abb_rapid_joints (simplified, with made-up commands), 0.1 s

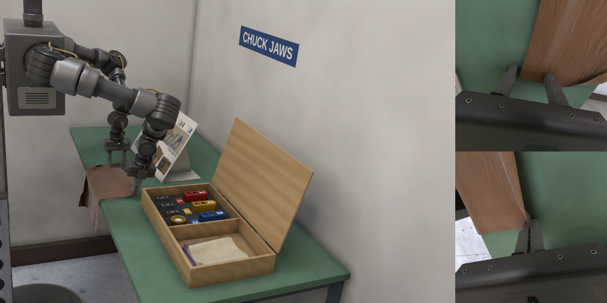R joints 74 20 -119 98 -50 -8 -105, 404 -118 34, -14 18 -97, 99 0 -14, 2. L joints 74 23 -124 104 -53 -24 -103, 398 190 14, 1 0 -100, -100 0 -1, 50. Torso joints 923. Base. Camera -55 -1774 880, 43 83 -35, 90 -42 12
T_ROB_R: MoveAbsJ [74.4,20.2,-118.6,97.8,-49.9,-8.4,-105.4], v10, fine, tool0;
T_ROB_R: g_MoveTo 1.8;
T_ROB_L: MoveAbsJ [73.8,23.2,-123.5,103.5,-53.3,-23.8,-102.9], v10, fine, tool0;
T_ROB_L: g_MoveTo 50.2;
Set_torso [923.3];
Set_base [0.0,0.0,0.0];

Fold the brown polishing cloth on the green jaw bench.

T_ROB_R: MoveAbsJ [74.4,20.2,-118.6,97.8,-49.8,-8.4,-105.5], v10, fine, tool0;
T_ROB_R: g_MoveTo 0.0;
T_ROB_L: MoveAbsJ [73.7,24.3,-123.8,103.8,-52.8,-24.0,-103.9], v50, fine, tool0;
Set_base [-0.1,0.0,0.0];
